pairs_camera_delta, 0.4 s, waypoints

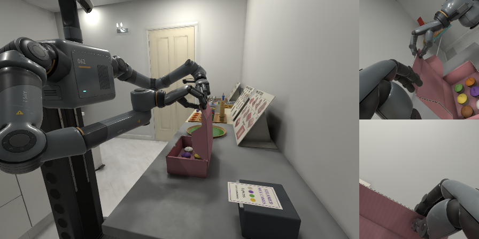R 80 -51 611, 81 55 20, 58 -73 -36, 0, tips 18 43 122, 24 57 126, 6 56 126, -13 55 122. L 113 -91 820, 12 98 -13, 3 13 99, 68, tips 16 -4 124, 27 -89 125, 6 -89 125, -13 -40 67. Base. Camera 362, -2 -97 -25

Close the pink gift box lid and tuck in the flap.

R: position x=-6 y=+33 z=+11 rotation rx=-1.9 ry=+2.1 rz=-3.1 grip=+1 thumb thumb_x=+0 thumb_y=-2 thumb_z=+1 index index_x=+0 index_y=+2 index_z=+0 middle middle_x=+0 middle_y=+1 middle_z=+0 ring ring_x=+0 ring_y=+1 ring_z=+0 | L: position x=+3 y=+2 z=-1 rotation rx=+0.0 ry=-0.1 rz=+0.2 grip=-1 thumb thumb_x=+0 thumb_y=+0 thumb_z=+0 index index_x=+0 index_y=+0 index_z=+0 middle middle_x=+0 middle_y=+0 middle_z=+0 ring ring_x=+0 ring_y=+0 ring_z=+0 | base forward=+0 left=+0 turn_left=+0.0
